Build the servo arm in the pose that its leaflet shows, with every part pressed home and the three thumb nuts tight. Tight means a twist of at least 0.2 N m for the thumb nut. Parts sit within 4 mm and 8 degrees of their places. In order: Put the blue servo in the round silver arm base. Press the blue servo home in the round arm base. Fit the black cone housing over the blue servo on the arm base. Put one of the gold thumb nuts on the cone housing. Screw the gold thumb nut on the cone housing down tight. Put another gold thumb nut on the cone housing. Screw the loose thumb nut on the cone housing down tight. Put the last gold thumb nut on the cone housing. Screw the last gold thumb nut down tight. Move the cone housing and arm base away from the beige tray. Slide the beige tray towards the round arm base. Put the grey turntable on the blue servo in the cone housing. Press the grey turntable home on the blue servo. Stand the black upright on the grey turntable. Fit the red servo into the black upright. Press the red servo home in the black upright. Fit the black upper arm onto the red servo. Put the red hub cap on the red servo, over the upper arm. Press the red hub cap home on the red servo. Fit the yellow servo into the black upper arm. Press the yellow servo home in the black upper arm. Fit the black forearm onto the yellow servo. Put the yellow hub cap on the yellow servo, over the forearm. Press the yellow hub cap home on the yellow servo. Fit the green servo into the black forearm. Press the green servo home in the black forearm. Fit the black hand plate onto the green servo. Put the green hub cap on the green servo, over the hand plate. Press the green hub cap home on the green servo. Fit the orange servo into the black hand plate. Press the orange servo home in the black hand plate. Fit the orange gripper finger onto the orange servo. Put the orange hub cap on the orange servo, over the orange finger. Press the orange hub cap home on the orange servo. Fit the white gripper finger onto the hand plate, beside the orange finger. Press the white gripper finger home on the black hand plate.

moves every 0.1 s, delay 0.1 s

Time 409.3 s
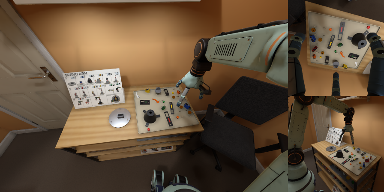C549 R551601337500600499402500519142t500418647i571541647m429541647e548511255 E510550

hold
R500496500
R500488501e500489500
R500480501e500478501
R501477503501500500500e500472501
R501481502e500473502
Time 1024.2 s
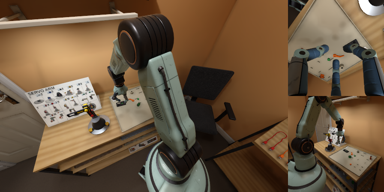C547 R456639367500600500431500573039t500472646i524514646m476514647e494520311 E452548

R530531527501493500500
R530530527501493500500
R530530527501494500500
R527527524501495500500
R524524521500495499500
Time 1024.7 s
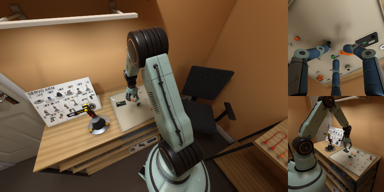C547 R472656381499600500423500564039t500472646i524514646m476514647e495529326 E452548

R517517515500496499500
R511510510
R505504504501499500500
hold
hold
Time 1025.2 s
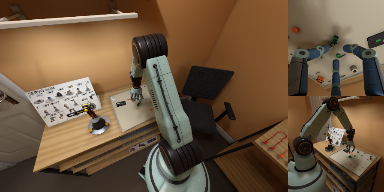C547 R479663387500600500420500560039t500472646i524514646m476514647e498534333 E452548

hold
R500504500
R500508500
R500513500
R501517499
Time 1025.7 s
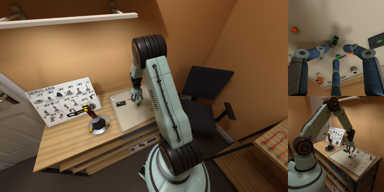C547 R479665387500600500420500560039t500472646i524514646m476514647e497535334 E452548

R501520499
R501521500
R500519500
R500514500
R500510500
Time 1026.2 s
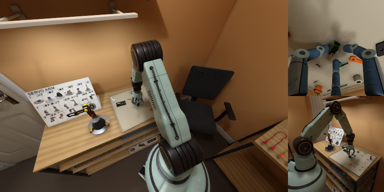C547 R479676387500600500420500560039t500472646i524514646m476514647e495541339 E452548

R500506500
hold
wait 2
Rt500505500i496498500m504497500
hold
Rt500505500i496498500m505497500
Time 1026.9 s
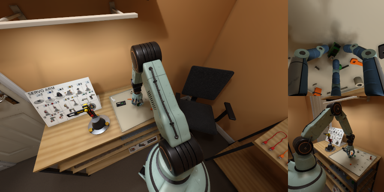C547 R479678387500600500420500560037t500474646i523514646m476514647e495543340 E452548

Rt500505500i496498500m505498500
Rt500504500i496498500m505498500
Rt500505500i496498500m505497500
Rt500505500i496497500m505497500
Rt500499500i499499500m501499500
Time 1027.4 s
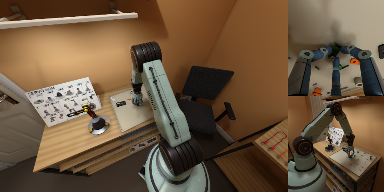C547 R479678387500600500420500560023t500481647i517510647m483510647e495543340 E452548

Rt500503498i496497498m504497497
Rt500507497i492495496m508495495
Rt500508497
Rt500507497i495496497m504497498
hold
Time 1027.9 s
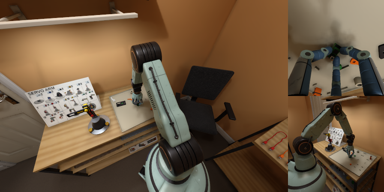C547 R479678387500600500420500560018t500482647i515510646m487509645e495543340 E452548

Ri496495498m502496499
hold
R500499500
R500498500i496494497m503495498
R500494500t500507497
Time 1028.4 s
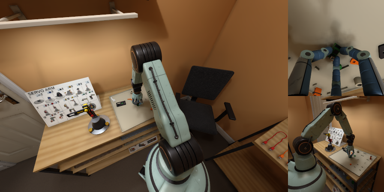C547 R479678387500600500420500560018t500482646i514510646m487509646e495543340 E452548

R500488500
R500483498499499499500i496494497m503495498
R499480495499498498500
R498484489498496497500
R497490483496493495500
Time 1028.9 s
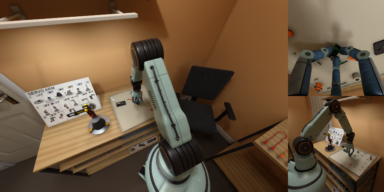C547 R479671386501600499419501559017t500482646i514509645m487508646e496539337 E452548

R496497477494490493500
R495502472494488491500
R495504471494487490500
R496504471493486490500i497494498m502495498
R498503473494487490500
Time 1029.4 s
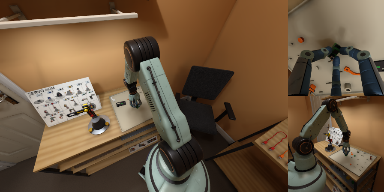C547 R478669373516598492411518541017t500482646i514509645m487508646e490537332 E452548

R500502475495486489500
R501501477495486489500
R502500478496487489500
R502498480497487489500
R502497482497487489500
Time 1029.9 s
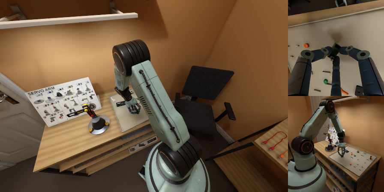C547 R478669359537592490409539515018t500482646i515509646m487508646e482538328 E452548

R503496484498487489500i497493498m501495499
R503496487498486489500
R502495488499486489500
R502494489500487489500
R501492491501486489500
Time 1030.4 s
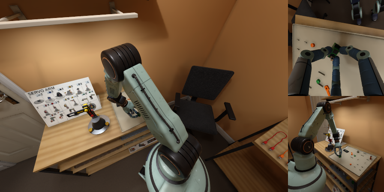C547 R480667352557582499418557491018t500482647i515508646m487508646e474539322 E452548

R500492494501486490500
R499492494501486490500
R498492495502487490500
R497491496503486490500
R495490497503486491500
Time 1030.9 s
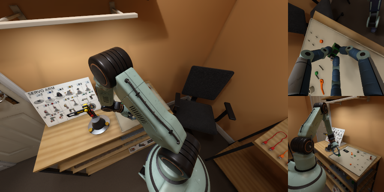C547 R481662348570570517436571473018t500482647i515508646m487508646e467540316 E452548

R494489498504486491500
R492489499505486491500
R491489499505486492500
R490489499505485492500
R488488499505485492500
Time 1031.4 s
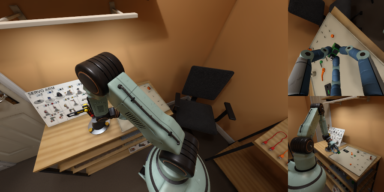C547 R477656348572556541457583464018t500482647i515508646m487508646e462540308 E452548

R485488499506485493500
R484488499506485494500
R483488498506485494500
R481488497507485494500
R480488496507485495500
